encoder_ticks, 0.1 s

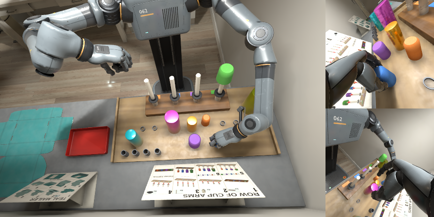R joints 76 83 -53 99 -43 88 120, 436 -160 474, 0 1 -100, -18 98 1, 31, tips 17 14 124, 26 79 125, 6 44 75, -13 41 66. L joints 63 50 -89 49 -36 54 85, 637 206 76, 2 0 -100, -17 98 0, 45, tips 17 -15 124, 26 -77 125, 6 -76 125, -13 -40 67. Torso joints 698. Base. Camera 848 23 948, -44 -9 -89, 9 99 -14
2913,2996,1450,3177,1556,3044,3408,31,17,14,124,26,79,125,6,44,75,-13,41,66,2763,2617,1030,2610,1640,2667,3013,45,17,-15,124,26,-77,125,6,-76,125,-13,-40,67,698,0,0,2048

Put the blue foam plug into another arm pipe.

2913,2996,1450,3177,1556,3044,3408,31,17,13,124,27,79,125,6,43,75,-13,41,66,2762,2616,1030,2609,1640,2666,3012,28,17,-16,124,26,-69,125,6,-69,125,-13,-40,67,698,0,0,2048
